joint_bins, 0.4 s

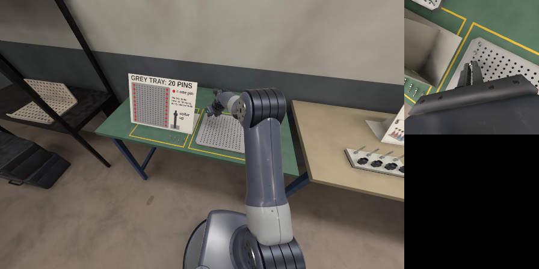R joints -21 54 61 20 39 -35, 670 287 72, 35 36 -87, 70 -72 -1, 7. Torso joints 493. Base. Camera 17 174 665, 62 16 -77, 25 -97 0

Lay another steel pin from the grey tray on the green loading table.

145 112 135 103 166 169 12 128 128 128 128
